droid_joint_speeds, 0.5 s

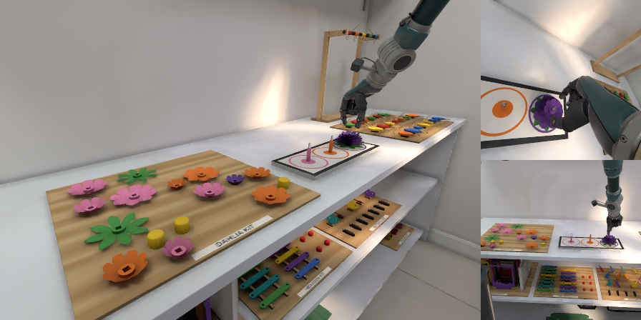R joints 61 99 -120 76 35 1 83, 264 -693 93, 1 2 -100, 79 -61 -1, 26, tips 15 18 124, 16 75 125, 6 43 74, -10 40 66, -21 39 59. Torso joints 815. Base. Camera 100 158 261, 54 -77 -35, -82 -57 -2

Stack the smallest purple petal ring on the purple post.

[0.49, 0.14, -0.22, 0.45, -0.20, -0.53, 0.10, 0.71, -0.001, -0.003, 0.000, -0.001, 0.004, 0.000, 0.000, 0.002, 0.001, -0.002, 0.000, 0.000, 0.000, -0.002, 0.001, 0.000, 0.000, 0.000, 0.000]
